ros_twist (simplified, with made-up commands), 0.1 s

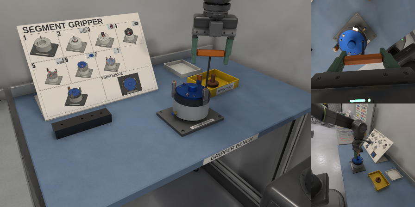R 450 72 201, 0 0 -100, -62 -79 0, 79. Base. Camera -38 579 459, 72 -48 -51, -55 -84 1

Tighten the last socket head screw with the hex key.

twist: {linear: {x: 0.006, y: 0.004, z: -0.003}, angular: {x: 0.00, y: 0.01, z: 1.97}}
gripper: {position: 0.070}
cmd_vel: {linear: {x: 0.000, y: 0.000}, angular: {z: 0.00}}
